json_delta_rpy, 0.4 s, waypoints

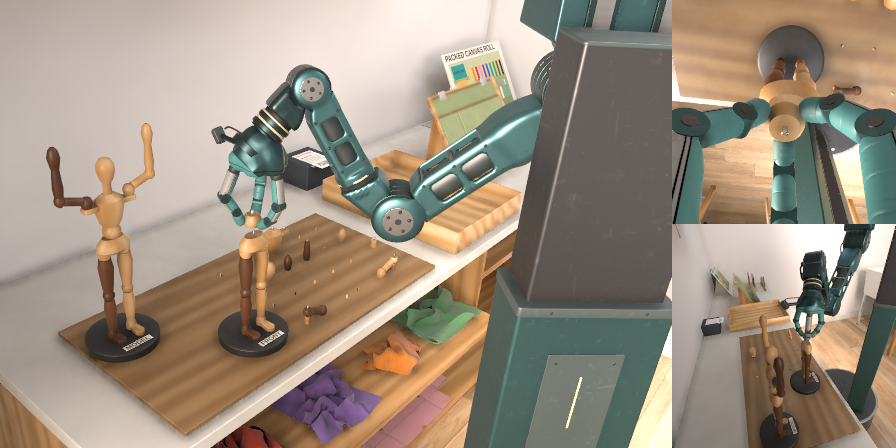R 105 496 264, 2 9 -100, 37 -93 -8, 25, tips 0 -20 152, 19 11 152, -18 10 152. Base. Camera -921 451 785, 88 -9 -46, -7 -100 6

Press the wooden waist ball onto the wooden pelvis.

{"arm": {"position": {"x": 2.1, "y": -0.4, "z": -3.8}, "rotation": {"roll": -0.3, "pitch": 0.1, "yaw": -0.4}, "grip": 0.07, "thumb": {"thumb_x": 0.0, "thumb_y": 14.4, "thumb_z": -7.1}, "index": {"index_x": -20.7, "index_y": -12.0, "index_z": -11.8}, "middle": {"middle_x": 20.6, "middle_y": -11.7, "middle_z": -11.6}}}
